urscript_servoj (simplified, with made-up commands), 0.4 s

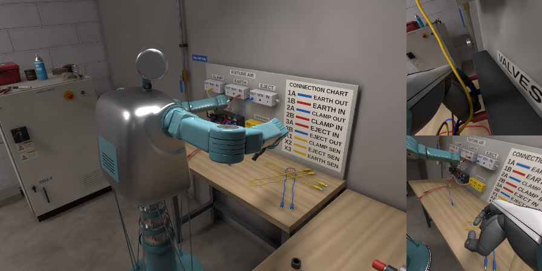R joints 67 111 -71 126 130 -45 -19, 315 -351 230, -18 39 -90, 91 42 0, 8, tips 17 30 106, 18 63 108, 7 44 74. L joints 69 7 -49 47 0 -99 132, 671 271 123, 43 10 -90, 20 -98 -2, 0, tips 15 -36 106, 19 -56 109, 7 -45 62. Torso joints 317. Base. Camera -460 -1013 790, 56 72 -41, 77 -64 -6
right: servoj([1.1610, 1.9454, -1.2433, 2.2050, 2.2634, -0.7918, -0.3321])
right: rq_move(234)
right: set_thumb([0.017, 0.030, 0.106])
right: set_index([0.018, 0.063, 0.108])
right: set_middle([0.007, 0.044, 0.074])
left: servoj([1.1994, 0.1292, -0.8619, 0.8219, 0.0028, -1.7347, 2.3103])
left: rq_move(255)
left: set_thumb([0.015, -0.036, 0.106])
left: set_index([0.019, -0.056, 0.109])
left: set_middle([0.007, -0.045, 0.062])
set_torso([0.317])
set_base([0.000, 0.000, 0.0000])

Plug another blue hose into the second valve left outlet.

right: set_thumb([0.017, 0.030, 0.107])
left: servoj([1.2043, 0.1221, -0.8628, 0.8059, 0.0004, -1.7330, 2.3132])
left: rq_move(244)
left: set_thumb([0.018, -0.031, 0.108])
left: set_index([0.017, -0.063, 0.108])
left: set_middle([0.007, -0.043, 0.070])
set_base([0.000, 0.000, 0.0005])
